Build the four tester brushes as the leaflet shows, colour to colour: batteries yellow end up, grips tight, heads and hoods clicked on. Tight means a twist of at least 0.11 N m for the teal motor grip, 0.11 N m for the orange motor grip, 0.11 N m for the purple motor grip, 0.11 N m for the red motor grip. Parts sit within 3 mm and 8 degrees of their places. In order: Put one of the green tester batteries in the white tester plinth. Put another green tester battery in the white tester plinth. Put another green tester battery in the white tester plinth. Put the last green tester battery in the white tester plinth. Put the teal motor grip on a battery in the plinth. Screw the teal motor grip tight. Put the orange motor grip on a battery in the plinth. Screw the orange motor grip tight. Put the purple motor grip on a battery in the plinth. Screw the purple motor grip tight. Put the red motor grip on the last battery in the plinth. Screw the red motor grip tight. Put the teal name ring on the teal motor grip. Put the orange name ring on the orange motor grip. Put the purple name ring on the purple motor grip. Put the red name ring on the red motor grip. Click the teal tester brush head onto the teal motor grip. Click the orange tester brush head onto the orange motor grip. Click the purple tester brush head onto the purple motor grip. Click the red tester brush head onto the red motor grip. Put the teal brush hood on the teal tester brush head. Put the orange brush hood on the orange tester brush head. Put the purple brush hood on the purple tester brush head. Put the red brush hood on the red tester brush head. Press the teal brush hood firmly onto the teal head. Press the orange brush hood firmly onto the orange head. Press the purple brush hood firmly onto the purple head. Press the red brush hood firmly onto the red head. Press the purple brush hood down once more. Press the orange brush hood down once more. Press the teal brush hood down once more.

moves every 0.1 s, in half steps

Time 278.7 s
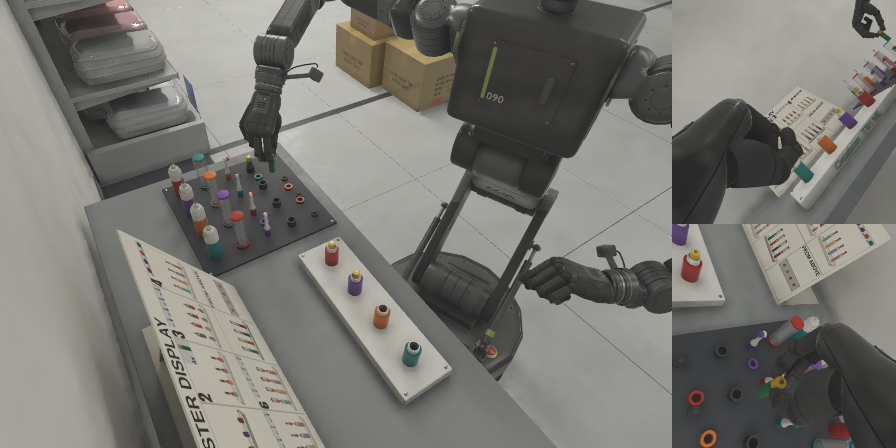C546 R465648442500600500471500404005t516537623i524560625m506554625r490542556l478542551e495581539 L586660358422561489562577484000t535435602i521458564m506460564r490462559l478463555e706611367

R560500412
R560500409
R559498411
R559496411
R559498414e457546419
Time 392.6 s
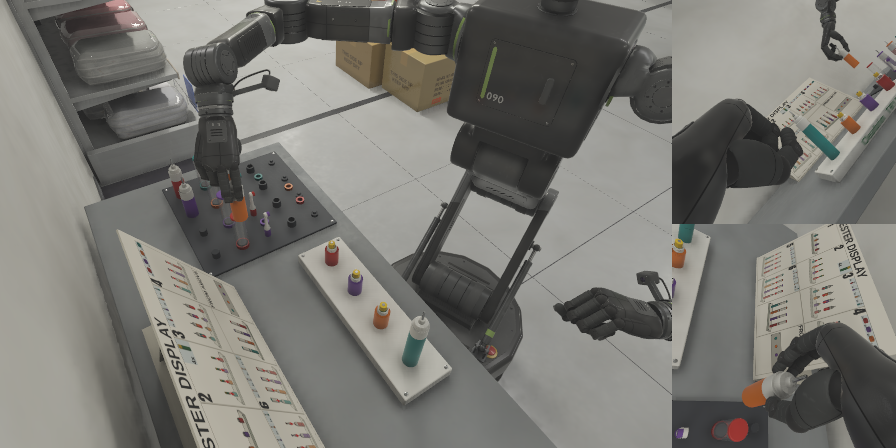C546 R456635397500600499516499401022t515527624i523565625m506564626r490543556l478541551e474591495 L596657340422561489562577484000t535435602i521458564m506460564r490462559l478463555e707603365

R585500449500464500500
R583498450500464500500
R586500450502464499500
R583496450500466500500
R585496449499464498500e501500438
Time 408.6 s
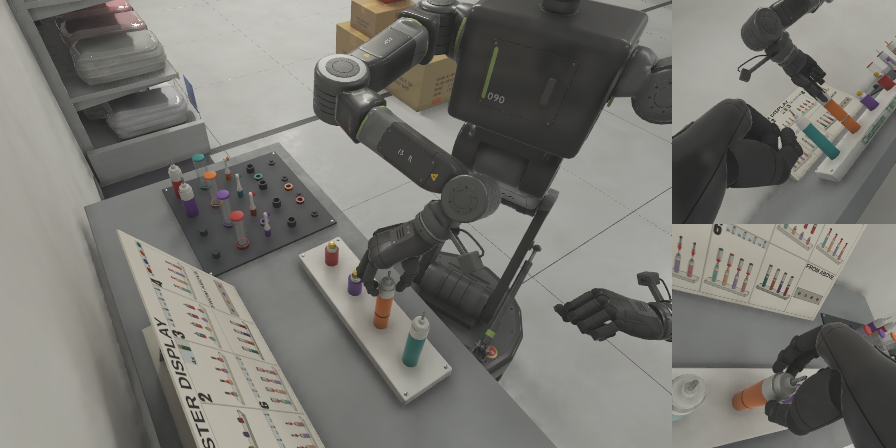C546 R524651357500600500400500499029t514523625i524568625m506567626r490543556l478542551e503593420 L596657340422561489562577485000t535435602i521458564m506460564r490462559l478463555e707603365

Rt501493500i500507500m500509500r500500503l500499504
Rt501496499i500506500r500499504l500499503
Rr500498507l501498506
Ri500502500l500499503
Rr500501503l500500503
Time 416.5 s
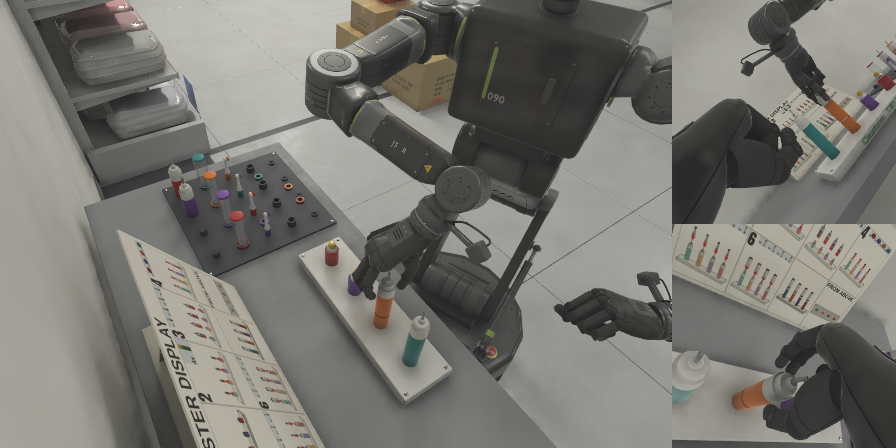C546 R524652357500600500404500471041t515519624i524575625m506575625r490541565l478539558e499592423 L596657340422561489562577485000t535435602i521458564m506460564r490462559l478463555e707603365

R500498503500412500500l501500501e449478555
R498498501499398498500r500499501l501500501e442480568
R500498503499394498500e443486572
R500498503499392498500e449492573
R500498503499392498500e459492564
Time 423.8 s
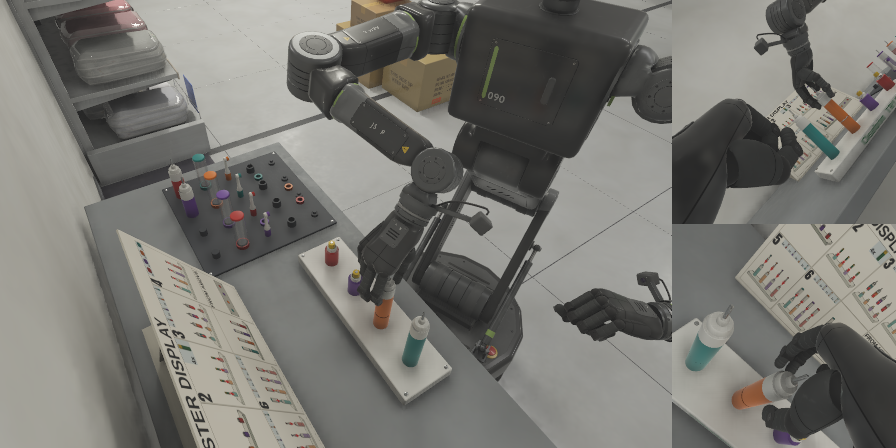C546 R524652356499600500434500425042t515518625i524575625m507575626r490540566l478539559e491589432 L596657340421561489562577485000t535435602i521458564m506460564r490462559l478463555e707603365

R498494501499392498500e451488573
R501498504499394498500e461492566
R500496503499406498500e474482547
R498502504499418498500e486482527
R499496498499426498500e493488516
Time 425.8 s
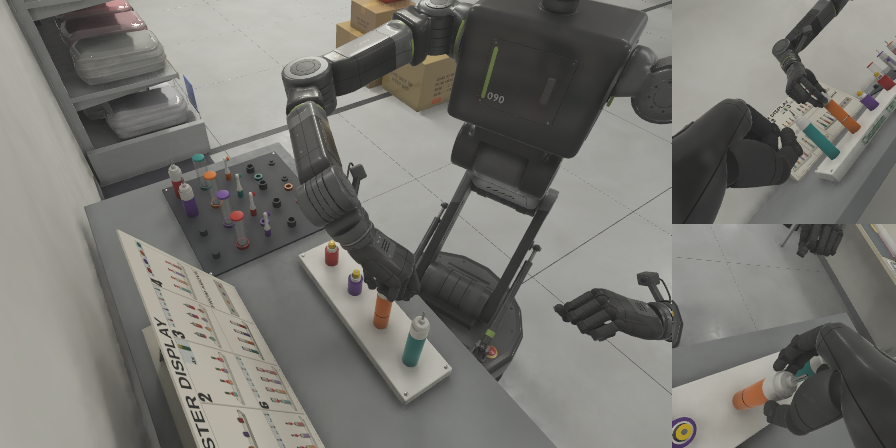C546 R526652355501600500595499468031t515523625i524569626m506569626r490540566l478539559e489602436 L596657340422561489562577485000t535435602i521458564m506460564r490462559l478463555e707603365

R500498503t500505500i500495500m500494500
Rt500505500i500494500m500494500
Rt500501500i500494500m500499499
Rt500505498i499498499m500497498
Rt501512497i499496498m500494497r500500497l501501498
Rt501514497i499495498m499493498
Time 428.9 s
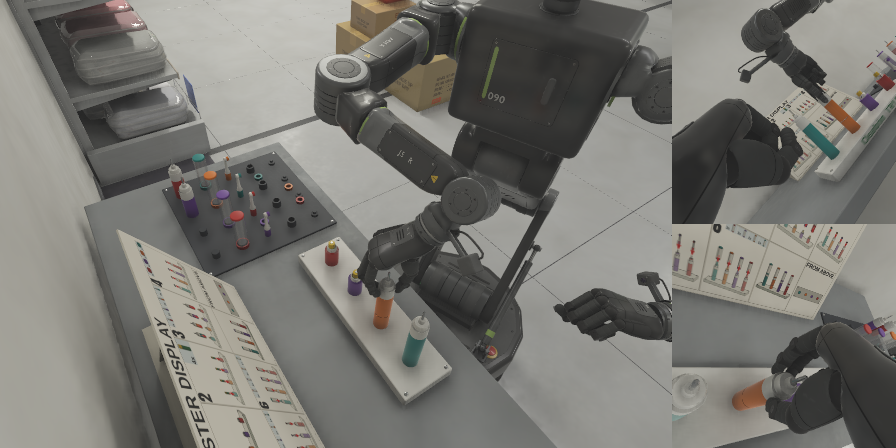C546 R524652357500600500400500499023t515526624i524564625m506564625r490543556l478542551e503594419 L596657340421561489562577485000t535435602i521458564m506460564r490462559l478463555e707603365

Rt503514497i499494499m500494498
Rt501506499i499498499m500498499
Rt500499500i500501500m500501500
Ri500501500m500501500
Rt500499500i500502500m500502500
Rt500499500i500503500m500502500
Rt500497500i500505500m500505500
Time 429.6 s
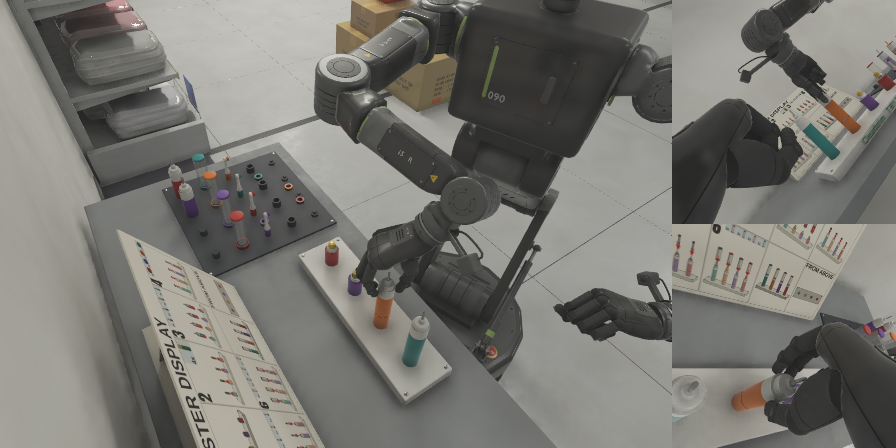C546 R524652357499600500400499499029t514523625i524567625m507567626r490543556l478542551e503593419 L596657340421561489562577485000t535435602i521458564m506460564r490462559l478463555e707603365

Rt500493499i500508500m500509500r500499502l500500503
Ri500507500r500498506l501498505
Rt501498500r500498504l501497506
Rr500498506l500499503
R501500502499490498500r500499505l500500502
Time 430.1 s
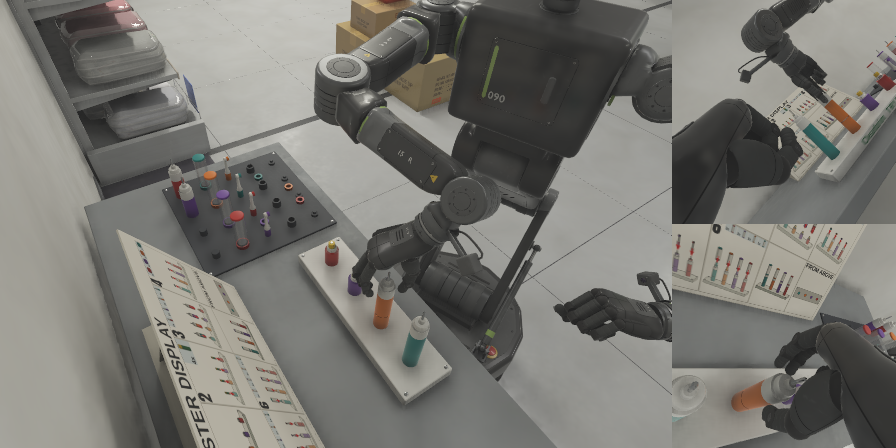C546 R524652357499600500400499499042t515518624i524575625m507575626r490540563l478540557e503593419 L596657340422561489562577485000t535435602i521458564m506460564r490462559l478463555e707603365

R501500502499478498500l500500502
R500500503500466500500r500500502
R500498503500454500500
R497498503500432500500l500499501e459480538
R498498501500408500500e446476554
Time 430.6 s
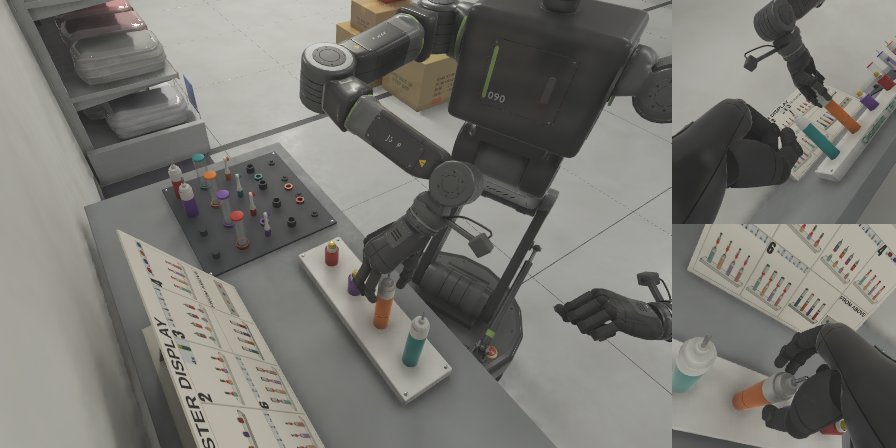C546 R523652356500600500411500455042t515518625i524575625m507575626r490540566l478539559e497591425 L596657340421561489562577485000t535435602i521458564m506460564r490462559l478463555e707603365

R500498503500396500500e442480568
R500498503499394498500l501500500e444488574
R500496503499394498500e450490572
R500500503499394498500e459494564
R500498503499404498500e474482547
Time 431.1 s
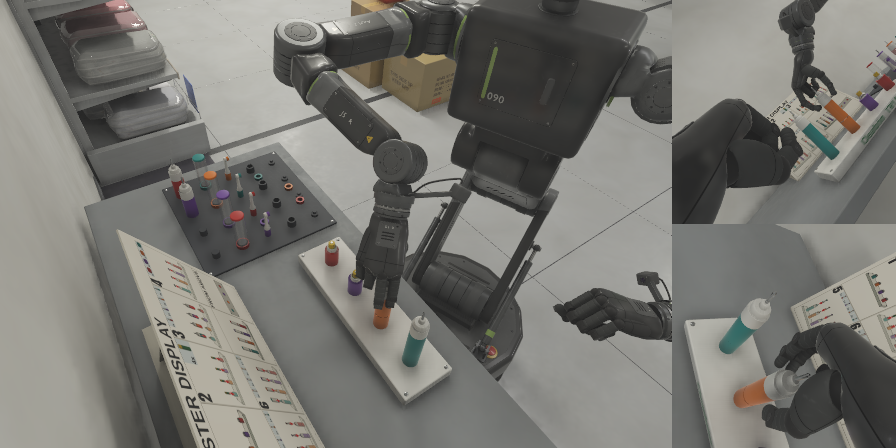C546 R524653355499600501485501401042t515518625i524575625m507575626r490540566l479539559e484588442 L596657340422561489562577484000t535435602i521458564m506460564r490462559l478463555e707603365

R498496501499418498500e487476529
R501498502499426498500
R499496498499430498500
R497498500499434498500
R497498500499434498500e499550498
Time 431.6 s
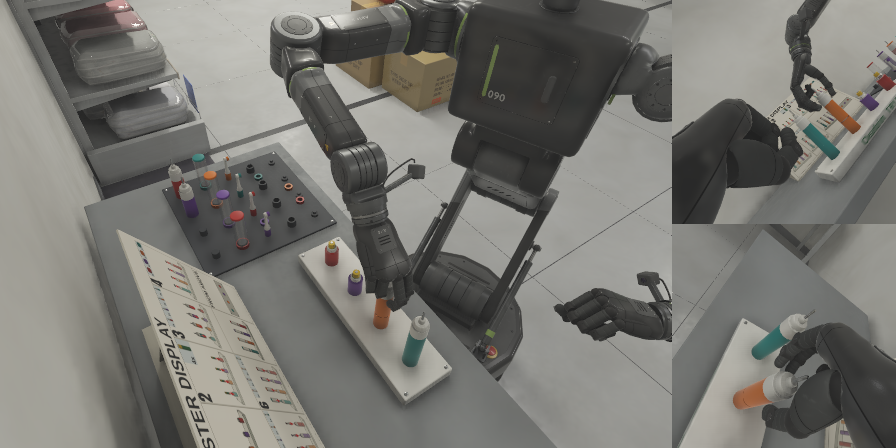C546 R525652355500600500548500412042t515518625i524575625m507575626r490540566l479539559e482586446 L596657340421561489562577485000t535435602i521458564m506460564r490462559l478463555e707603365

R498498501499428498500e507580489
R500498503500418500500e520584474
R500496503500416500500e531554459
R500500503500426500500e532526453
R500498503499446498500e525506461
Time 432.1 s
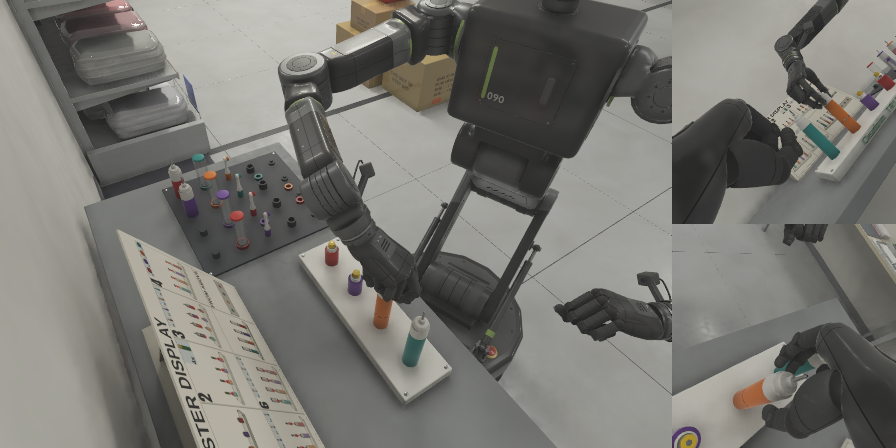C546 R526652355500600500592500461042t515518625i524575625m507575626r490540566l479539559e487601439 L596657340422561489562577485000t535435602i521458564m506460564r490462559l478463555e707603365

R500500503500470500500e515502477
Re506500492
hold
Rt500504500i500496500m500495500
Rt500505500i500495500m500494500
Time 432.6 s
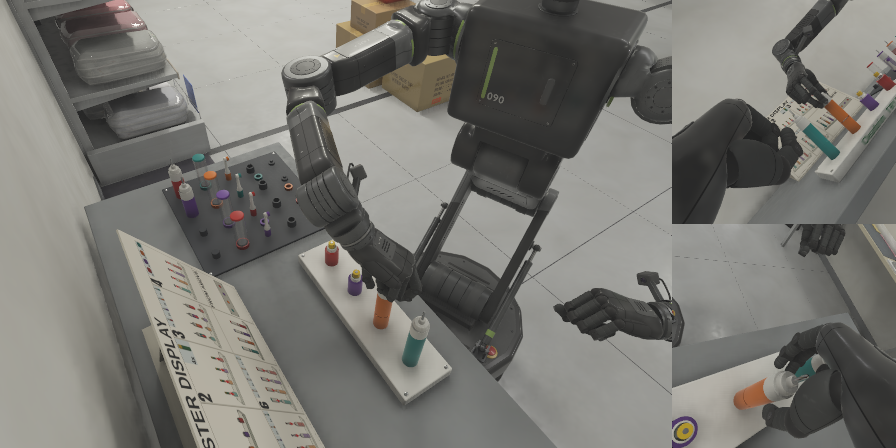C546 R526652355500600500595500468038t515520625i524573625m507573626r490540566l479539559e489602436 L596657340422561489562577484000t535435602i521458564m506460564r490462559l478463555e707603365

Rt500505500i500495500m500494500
Rt500505500i500495500m500494500
Rt500504500i500495500m500494500
Rt500505500i500495500m500494500
Rt500505500i500495500m500499499
Rt500502500i499499500m500497499
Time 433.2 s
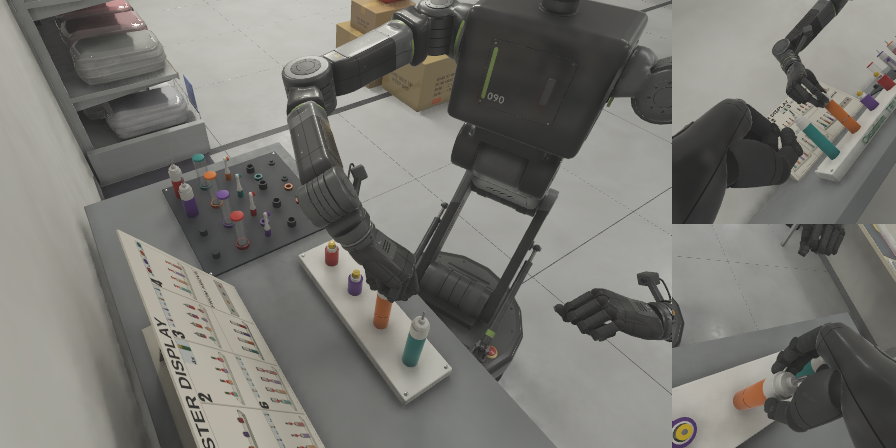C546 R526652355500600500595500468025t515526625i524566626m506566626r490540566l479539559e489602436 L596657340422561489562577485000t535435602i521458564m506460564r490462559l478463555e707603365

Rt500508498i499497499m499494498r500500499l500500499
Rt500512496i499495498m499492497r500500497l500500497
R498498501500506500500i499494498
R498498501500522500500t501512497i499494498m500492497r500500497l501500497
R498496501498540501500t501513497r500500497
R497496503498562501500i499494499l501501498
R497496503499578498500r500500497l500500498e471474547
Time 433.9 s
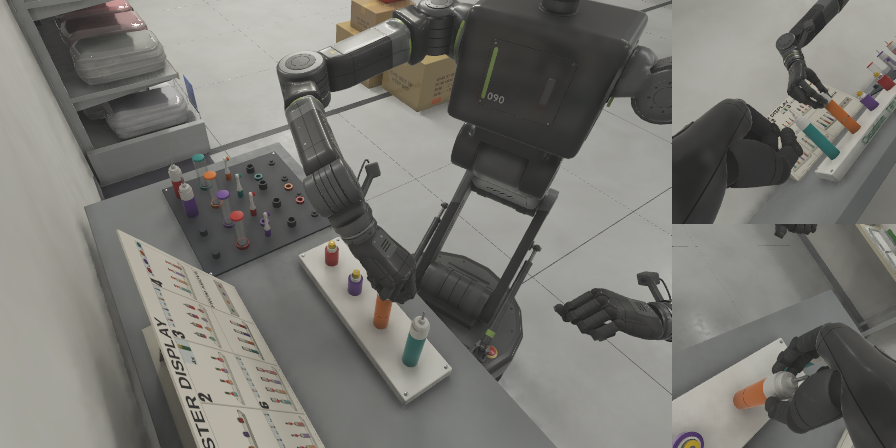C546 R526653355499600500583501444023t516527624i524565625m506565626r490540561l479539555e485601442 L596657340421561489562577485000t535435602i521458564m506460564r490462559l478463555e707603365

R498496501499580498500t500515496i499492498m500491497l500500498e475464539
R498496501500578500500t501517496i499491498m500490497r500501497l500500498
R500498503500576500500l500501498e490478516
R498498501500574500500e496490508
R498498501500578500500t501517495m499490496r499501499l500501499
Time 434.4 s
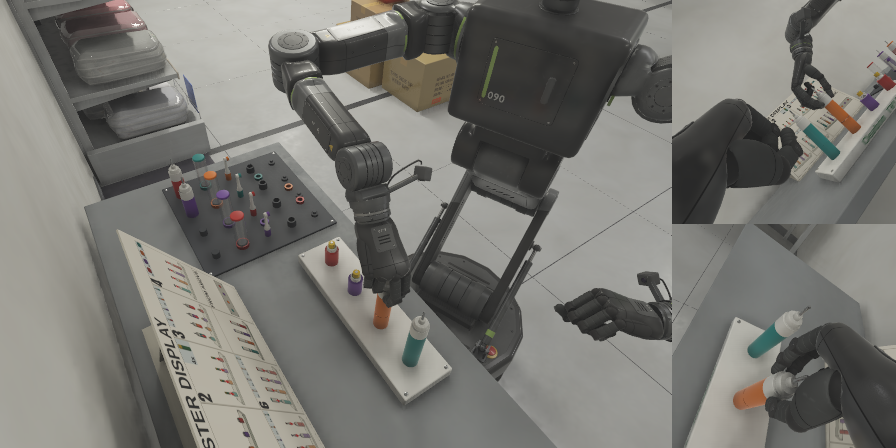C546 R525652355500600500527500404023t515527625i524564626m507565626r490541557l479540552e481594448 L596657340421561489562577484000t535435602i521458564m506460564r490462559l478463555e707603365

R498498501500584500500
R497498503498586501500
R497498503498588501500r500501499l500501499
R497496503500588500500e530506448
R497496503500588500500e537502441
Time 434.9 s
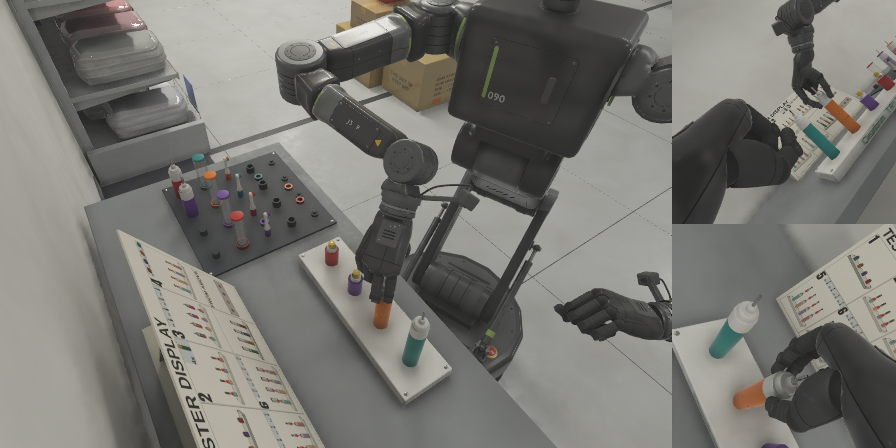C546 R524652356500600500453500412022t515527625i524564626m506565626r490542556l478541551e486596440 L596657340422561489562577485000t535435602i521458564m506460564r490462559l478463555e707603365

R497496503500586500500e545506438
R497496503500586500500t500512497i498494498m500493497r500501500e549510440
R497498503501586502500e553514439
R500498503501586502500i499495498m500493498e556502439
R500496503501574502500m500494498e548478448
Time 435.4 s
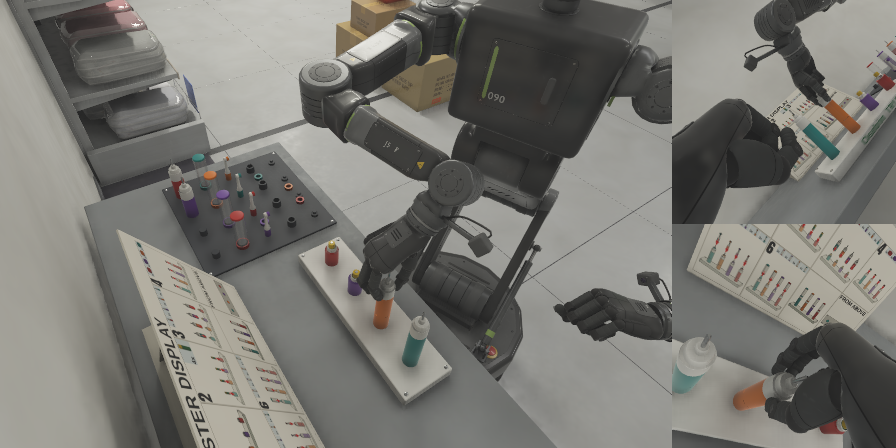C546 R524653356500600500404500471023t515526625i524564625m506564626r490543556l478542551e498599425 L596657340422561489562577485000t535435602i521458564m506460564r490462559l478463555e707603365

R500496503500558500500e540464460
R497496503500536500500e527470476
R497496503500516500500e514484489
hold
Rt502515496m499492497
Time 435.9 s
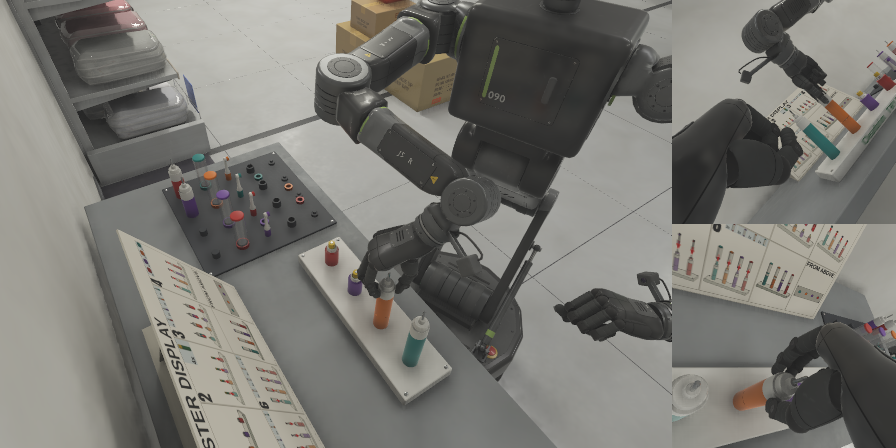C546 R524652357500600500400500500023t514526625i524564625m507564626r490543556l478542551e504593419 L596657340421561489562577485000t535435602i521458564m506460564r490462559l478463555e707603365

Rt502516496i499494498
Rt501508498i499497499m500496498
Rt499500500i500501500m501500500
Rt500499500m501501500
Rt500499500i500502500m500502500
Rt500499500i500503500m500503500
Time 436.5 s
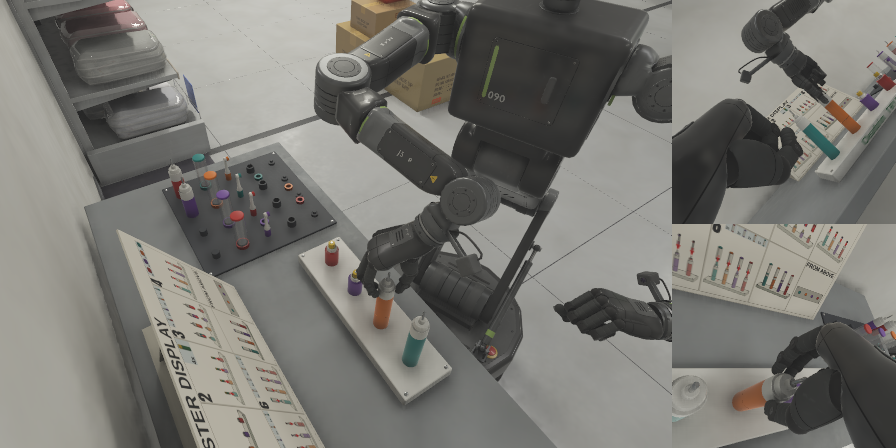C546 R524652357500600500400500500027t515524625i524565625m507566626r490543556l478542551e504593419 L596657340422561489562577485000t535435602i521458564m506460564r490462559l478463555e707603365

Rt500498500i500504500m500504500
Rt500492499i500509500m500509499r500500503l500499501
Rt500494499r500499504l501498505
Rt500497499r500496505l500499504
Rt500501500r500498505l501499506
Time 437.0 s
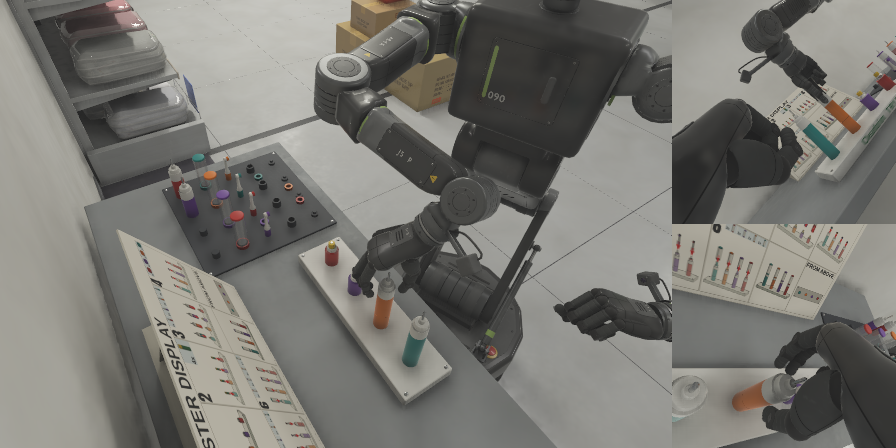C546 R524652357500600500400500499043t515517624i524575625m507575625r490541560l478540554e504593419 L596657340422561489562577485000t535435602i521458564m506460564r490462559l478463555e707603365

R500498503500492500500r500501504
R500498503500482500500r500501503l501499504
R500498503500468500500r500500502l500500502
R500500503500456500500
R500500503500434500500r500499501
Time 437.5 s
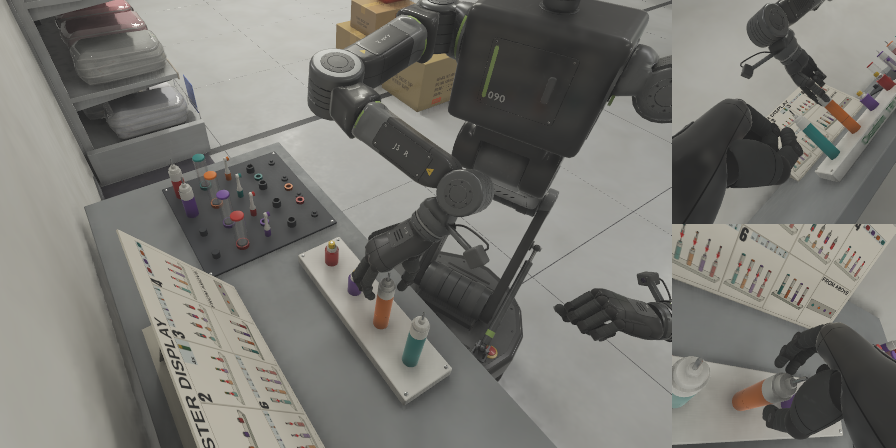C546 R524652357500600500402500478042t515518624i524575625m507575625r490541565l479539559e500592423 L596657340422561489562577485000t535435602i521458564m506460564r490462559l478463555e707603365

R498498501499412498500e448478553
R498498501499396498500e441476566
R500498503499392498500e443484572
R500498503500390500500e449490573
R500496503499392498500e459490567
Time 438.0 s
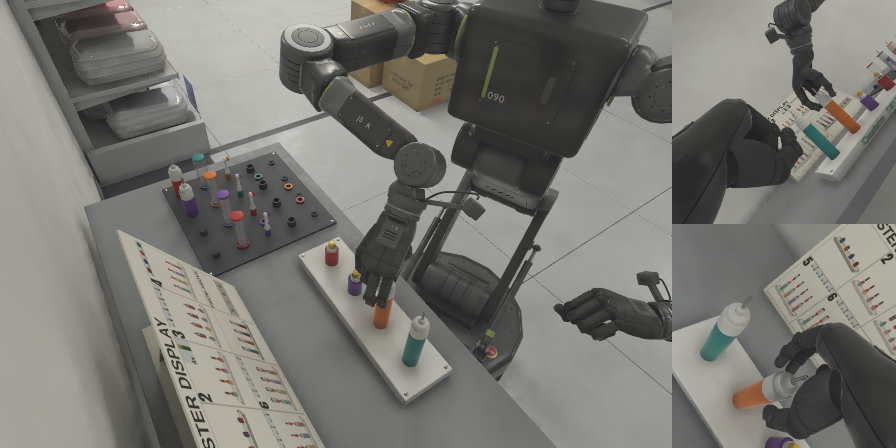C546 R524653356500600501456501410042t515518624i524575625m507575625r490540566l479539560e486588439 L596657340422561489562577484000t535435602i521458564m506460564r490462559l478463555e707603365

R500498503499402498500e472480548
R498496501499418498500e486476530
R498498501499426498500
R500494500499430498500
R498500501499432498500
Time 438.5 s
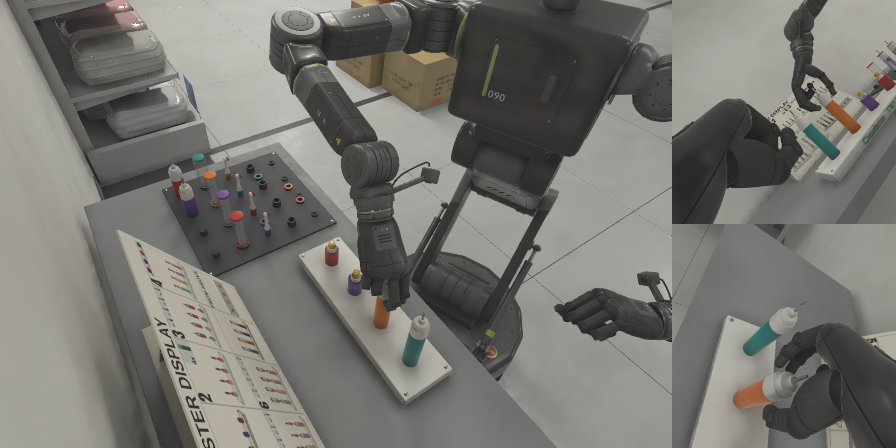C546 R525653355499600501530501405042t515518624i524575625m507575625r490540566l479539560e482584446 L596657340421561489562577485000t535435602i521458564m506460564r490462559l478463555e707603365

R499496498499432498500e499554498
R498498501499428498500e506582492
R500500503500418500500e521594475
R498496501500412500500e533568458
R500500503500422500500e536538450
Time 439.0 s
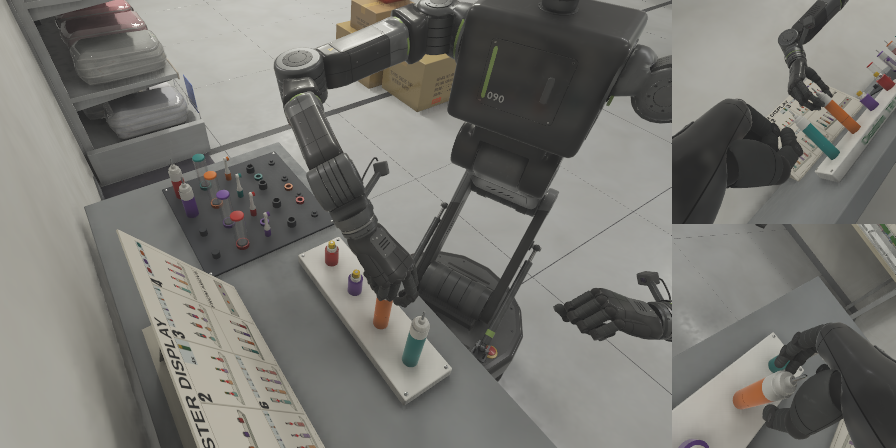C546 R525653355500600500584500445042t515519624i524575625m507575625r490540566l479539560e486602441 L596657340422561489562577485000t535435602i521458564m506460564r490462559l478463555e707603365

R501496502499438498500e531510456
R500496503500466500500
R498500504500488500500
R497498503498498501500
Rt500503500i500498500m500498500
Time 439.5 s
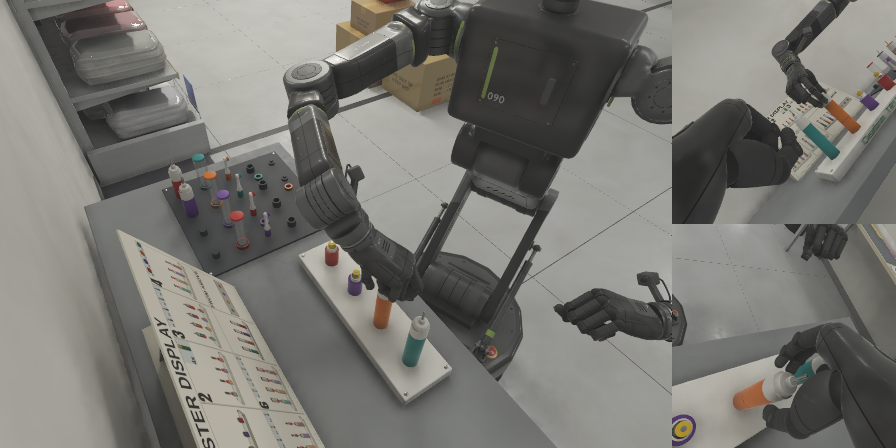C546 R526652355501600500596499472042t515519624i524575625m507575625r490540566l479539560e490604435 L596657340422561489562577485000t535435602i521458564m506460564r490462559l478463555e707603365

R500498503t500505500i500496500m500496500
Ri500496500m500496500
Rt500504500i500496500m500496500
Rt500504500i500496500m500496500
Rt500504500i500496500m500496500
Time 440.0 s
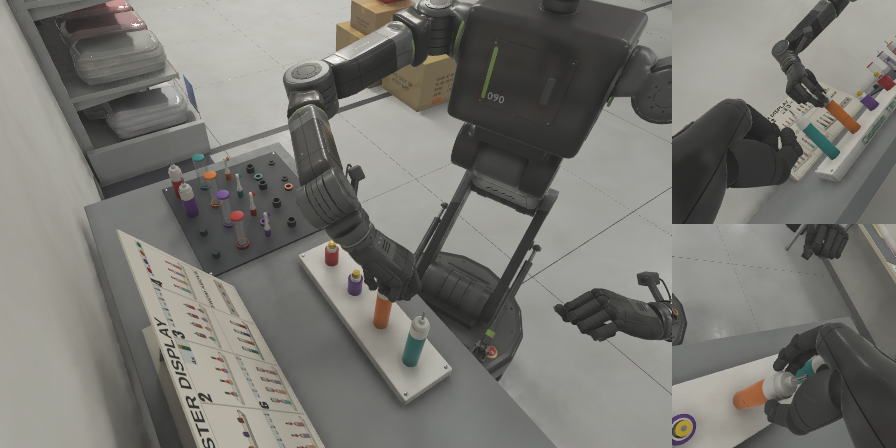C546 R526652355500600500596500472030t515525624i524569625m507570625r490540566l479539560e490603436 L596657340422561489562577485000t535435602i521458564m506460564r490462559l478463555e707603365

Rt500504500i500496500m500496500
Rt500501500i500496500m500496500
R501498502500502500500t500499500i500498500m499500500
R500498503500516500500t501507498i499498499m500498499l500500499
R498498501500534500500t501514497i499496499m500495498r500500497l500500497
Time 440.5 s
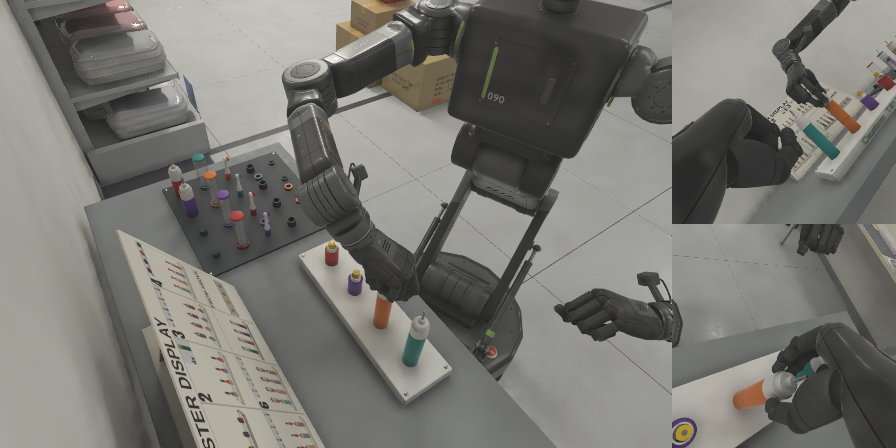C546 R526652355500600500593500464025t515527624i524566625m506567625r490540566l479539559e489603436 L596657340422561489562577485000t535435602i521458564m506460564r490462559l478463555e707603365

R500498503500554500500t502516496i499495499m500494498l501500497
R500498503500568500500t501512497i499495499m500495498r500500497
R500498503500576500500r500500497l501501498e471476544
R498498501500578500500t501512497i499494498m500494498l500500498
R498498501497578500500t502513497r500500497l500500498
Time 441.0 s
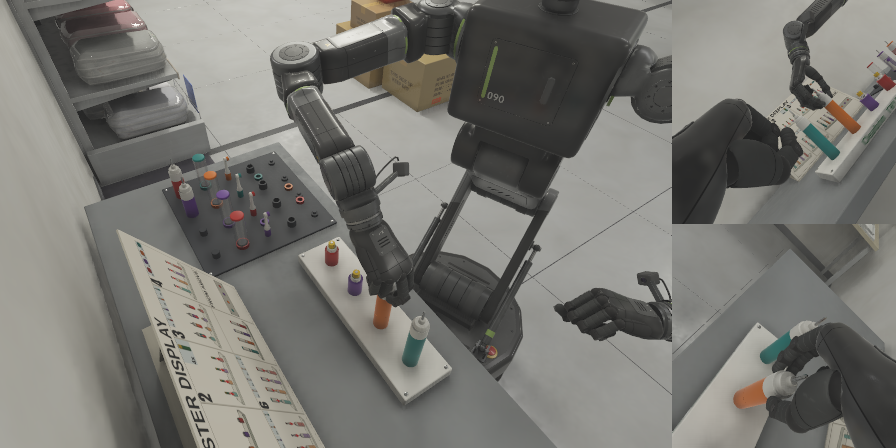C546 R525652355500600500554501416023t515528624i524566625m507566625r490540561l479540555e482599446 L596657340421561489562577484000t535435602i521458564m506460564r490462559l478463555e707603365

R498498501497580500500t502515496i499493498m499493498r500500497l500500498
R498498501499580498500t502517495i499492498l500501498
R498498501502578499500m499492497r500501498l500501498
R498498501500578500500r500501498l500501498
R497498500500580500500i498492498
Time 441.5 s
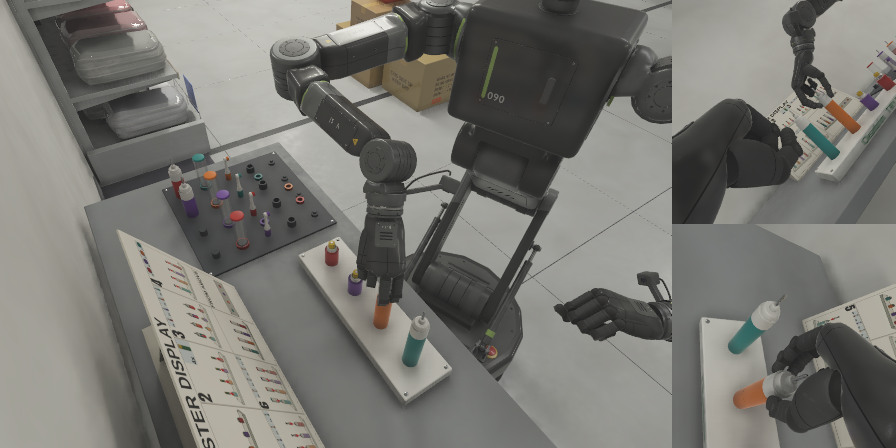C546 R524652355500600500487500401022t515528624i524566625m506566625r490541557l479541552e482597447 L596657340421561489562577485000t535435602i521458564m506460564r490462559l478463555e707603365

R497498500500580500500
R497498500500580500500r499501499l500501499e529504450
R498498501500578500500e534502447
R497498500500576500500e538506446
R497498503501564502500t501516495m500493498r500502499e535508454
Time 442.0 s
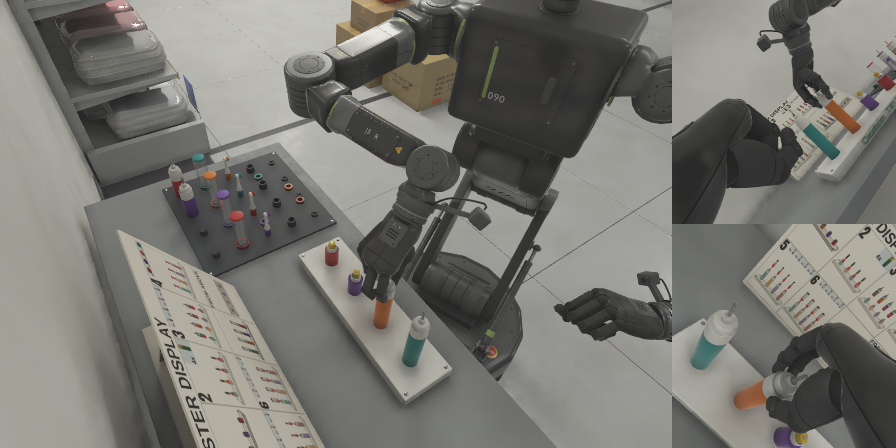C546 R524652356500600499426500432022t514528624i524565625m506565625r490542556l478542551e489600435 L596657340422561489562577485000t535435602i521458564m506460564r490462559l478463555e707603365

R497498503501548502500e528506464
R497498503501526502500
hold
hold
R497498503500506500500
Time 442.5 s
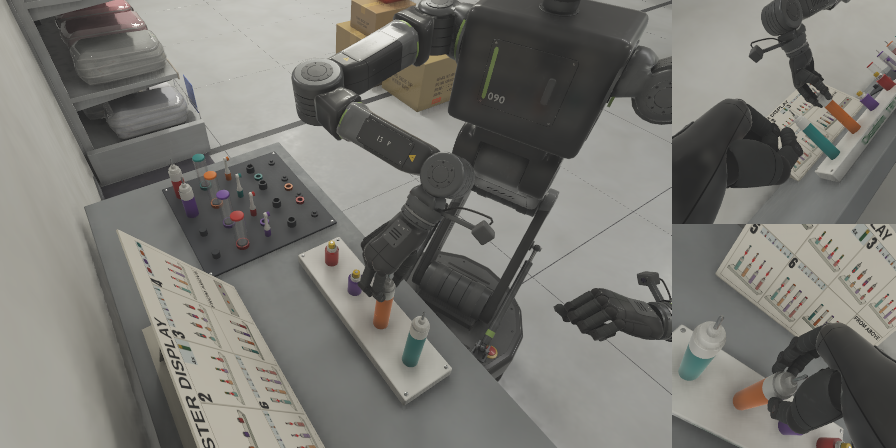C546 R524652356499600500416499445022t513528624i524565625m506565625r490543555l478542551e493601430 L596657340422561489562577485000t535435602i521458564m506460564r490462559l478463555e707603365

R497498503500514500500t505517495
R497498503502524499500
R497498503502530499500
R497498503500526500500
R497498503500520500500
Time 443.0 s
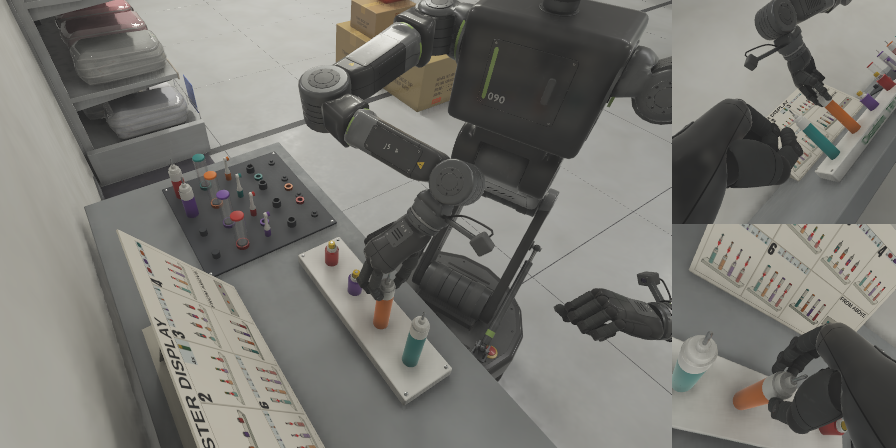C546 R524652357499600500407499464022t512528624i524565625m506565625r490543555l478542551e497602427 L596657340422561489562577485000t535435602i521458564m506460564r490462559l478463555e707603365

hold
Rt507517495
R497498503500502500500
hold
hold
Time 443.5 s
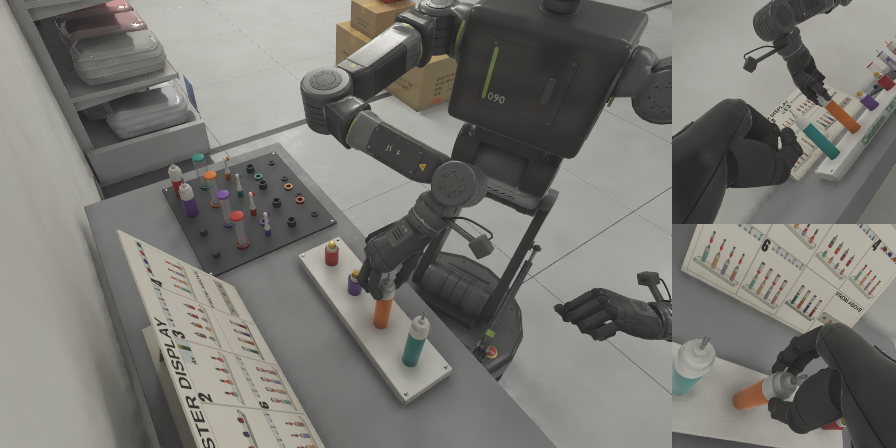C546 R524652357499600500406499467022t512528624i524565625m506565625r490543555l478542551e498602426 L596657340422561489562577485000t535435602i521458564m506460564r490462559l478463555e707603365

R498498501500506500500
R498498501500514500500e511496488
R497498503502524499500t508517495e516486482
R497498503502530499500e519480479
R498498501500528500500e518482480
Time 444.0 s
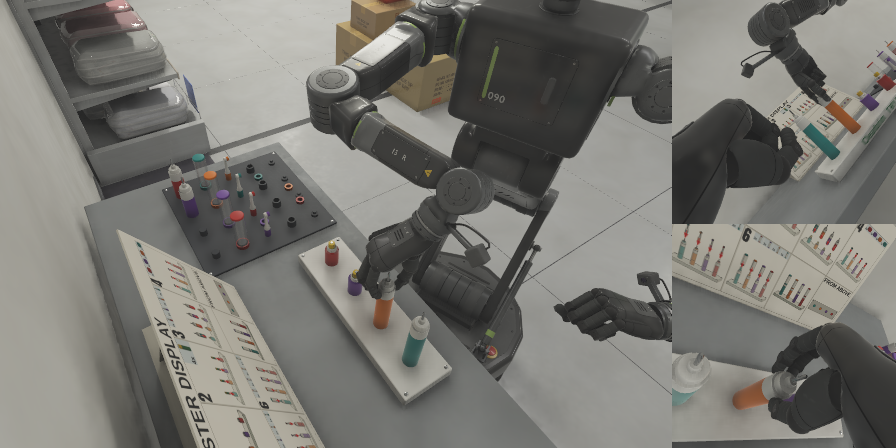C546 R524652357499600500401499483022t512528624i524565625m506565625r490543555l478542551e500600423 L596657340421561489562577485000t535435602i521458564m506460564r490462559l478463555e707603365

R497498503500520500500e513486484
R497498503500512500500t509517495e508492491
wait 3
Rt505509498i499496499m500497499
Rt499500500i500499500m500499500
Rt500499500i500501500m500501500
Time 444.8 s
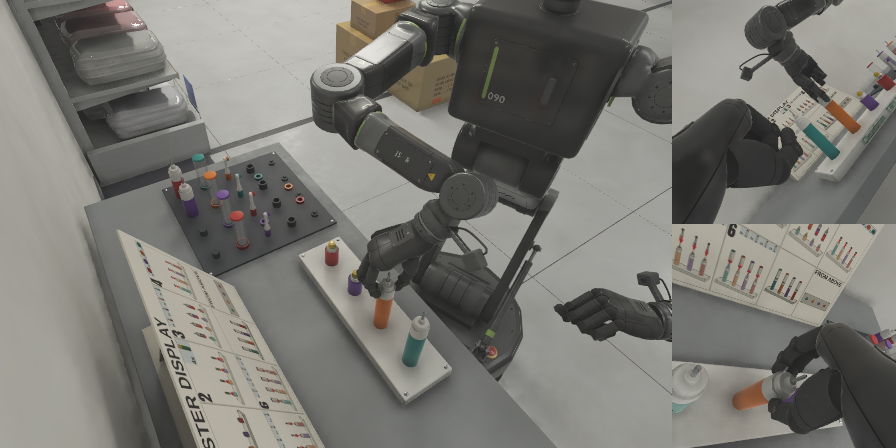C546 R524652357499600500400499490023t512527624i524565625m506565625r490543555l478542551e502598421 L596657340422561489562577485000t535435602i521458564m506460564r490462559l478463555e707603365

Rt501499500i500502500m500502500
Rt501499500i500503500m500503500
Rt501499500i500503500m500503500
Rt502492500i500508500m500509500r500498504l500499503
Rt503490500i500509500m500509500r500499503
